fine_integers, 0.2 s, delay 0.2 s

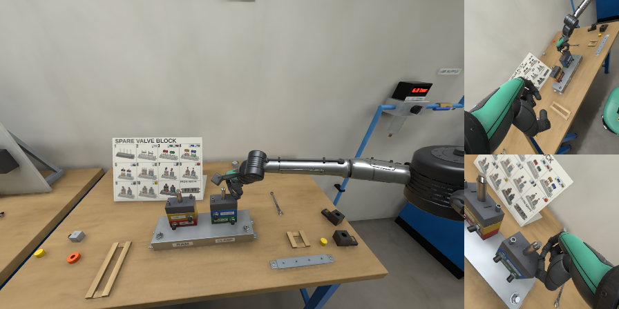R 546 -67 161, 0 -1 -100, 95 30 -1, 0, tips 17 36 106, 19 57 108, 7 45 63, -10 42 56, -22 42 51. L 272 329 446, 0 0 -100, -86 51 0, 12, tips 17 -28 106, 17 -67 108, 6 -44 74, -10 -40 66, -21 -39 59. Base. Camera 116 -10 600, 85 -10 -52, -11 -99 1
54599,-6734,16063,18570,25338,-120,0,1731,3630,10632,1888,5663,10847,670,4463,6297,-996,4222,5621,-2194,4199,5097,27159,32892,44579,15593,-27237,24,1221,1722,-2785,10625,1723,-6659,10804,628,-4353,7402,-978,-4021,6570,-2098,-3875,5928,0,0,0

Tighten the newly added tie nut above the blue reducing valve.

54285,-6786,16029,22276,22218,-242,57,2058,5526,9389,2280,3705,9398,671,4466,6288,-1007,4241,5611,-2145,4158,5118,27040,32852,44622,15600,-27248,28,1235,1715,-2778,10623,1715,-6635,10800,599,-4365,7463,-998,-4001,6532,-2067,-3878,5928,-2,0,-3
